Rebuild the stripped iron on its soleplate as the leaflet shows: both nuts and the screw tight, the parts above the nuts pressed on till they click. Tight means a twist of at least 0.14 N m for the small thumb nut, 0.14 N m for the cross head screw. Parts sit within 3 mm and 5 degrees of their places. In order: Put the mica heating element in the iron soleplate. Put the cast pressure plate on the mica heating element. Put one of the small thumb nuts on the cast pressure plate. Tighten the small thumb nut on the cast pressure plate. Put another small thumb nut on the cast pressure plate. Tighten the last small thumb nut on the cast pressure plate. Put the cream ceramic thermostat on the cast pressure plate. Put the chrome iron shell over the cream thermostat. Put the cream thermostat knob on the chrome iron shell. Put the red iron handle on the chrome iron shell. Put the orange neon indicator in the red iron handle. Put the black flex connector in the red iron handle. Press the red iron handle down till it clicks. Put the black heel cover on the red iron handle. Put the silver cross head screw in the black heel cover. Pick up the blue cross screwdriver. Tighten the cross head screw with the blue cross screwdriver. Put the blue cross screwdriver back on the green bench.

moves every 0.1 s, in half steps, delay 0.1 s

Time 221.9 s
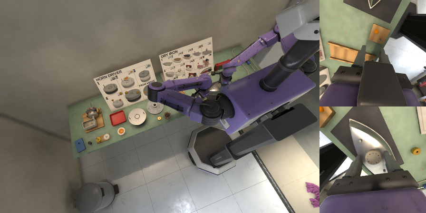C565 R591765413501600502505498600064e658669439 L548758384501600499552499415040e476676351

R517452561500488500500
R528464597500482500500
R537476625498478500500
R542480632498474500500
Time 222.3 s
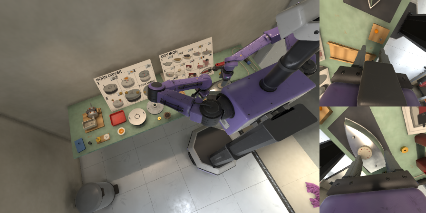C565 R593758422501600502499498600064e665663438 L548758384501600499552499415040e476676351

R542482632500474500500e547486485
R540480632502474500500
R541480628502476500500
R540480623500478500500
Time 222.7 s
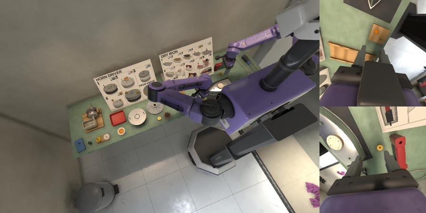C565 R600755446500600501483499599064e674659436 L548758384501600499552499415040e476675351

R535488604500480500500
R526498583500482500500
R515512549
R507518523
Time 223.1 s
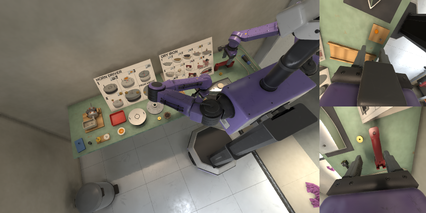C565 R605753465500600501471499596064e675658435 L548758384500600499552499415040e476676351

R501516504
hold
hold
hold
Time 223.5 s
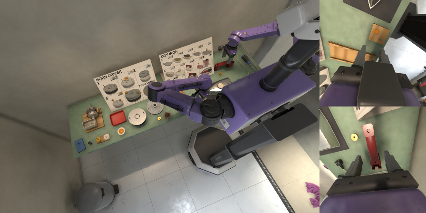C565 R606755468500600501469499595064e674660436 L548758384501600499552499415040e476676351

hold
R500524502500500498490
R499548504
R500564502500498500500
